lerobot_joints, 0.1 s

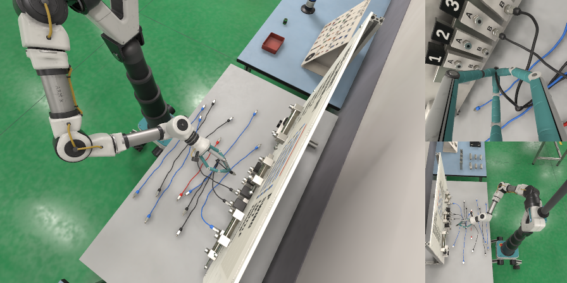R joints 33 41 -86 97 -24 -54 -83, 617 -127 92, 82 6 -56, -56 -5 -83, 0, tips 0 -7 197, 4 3 198, -3 2 197. Torso joints 527. Base. Camera 709 -396 1038, -22 33 -92, 81 59 2
{"j1.pos": 33.4, "j2.pos": 40.7, "j3.pos": -85.7, "j4.pos": 96.6, "j5.pos": -24.2, "j6.pos": -53.6, "j7.pos": -82.6, "grip.pos": 0, "thumb_x.pos": 0.0, "thumb_y.pos": -6.5, "thumb_z.pos": 197.5, "index_x.pos": 4.0, "index_y.pos": 3.1, "index_z.pos": 197.9, "middle_x.pos": -3.1, "middle_y.pos": 1.6, "middle_z.pos": 196.7, "t1.pos": 527.2, "forward.pos": 0.0, "left.pos": 0.0, "turn_left.pos": 0.0}

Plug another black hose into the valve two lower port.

{"j1.pos": 33.2, "j2.pos": 40.6, "j3.pos": -85.4, "j4.pos": 93.5, "j5.pos": -25.2, "j6.pos": -50.8, "j7.pos": -81.3, "grip.pos": 10, "thumb_x.pos": 0.0, "thumb_y.pos": 8.9, "thumb_z.pos": 191.6, "index_x.pos": -15.8, "index_y.pos": -9.1, "index_z.pos": 187.9, "middle_x.pos": 15.7, "middle_y.pos": -8.5, "middle_z.pos": 187.7, "t1.pos": 527.2, "forward.pos": 0.1, "left.pos": -0.1, "turn_left.pos": 0.0}
